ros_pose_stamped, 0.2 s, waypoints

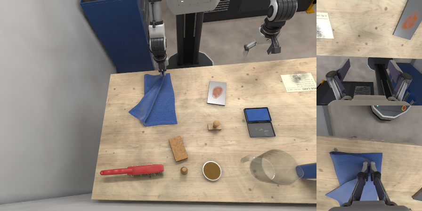R 547 -207 49, 0 -1 -100, -13 99 -1, 4. L 564 249 159, 0 0 -100, 0 -100 0, 96. Camera 1112 -129 804, -43 -12 -90, 0 99 -13
right_pose: {position: {x: 0.5470, y: -0.2072, z: 0.0487}, orientation: {x: 0.065, y: -0.998, z: 0.006, w: 0.000}}
right_gripper: {position: 0.0040}
left_pose: {position: {x: 0.5639, y: 0.2486, z: 0.1593}, orientation: {x: -1.000, y: 0.000, z: 0.001, w: 0.001}}
left_gripper: {position: 0.0960}

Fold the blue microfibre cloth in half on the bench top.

right_pose: {position: {x: 0.5453, y: -0.1993, z: 0.0358}, orientation: {x: 0.058, y: -0.998, z: 0.002, w: -0.002}}
right_gripper: {position: 0.0444}
left_pose: {position: {x: 0.5635, y: 0.2488, z: 0.1594}, orientation: {x: -1.000, y: 0.000, z: 0.001, w: 0.000}}
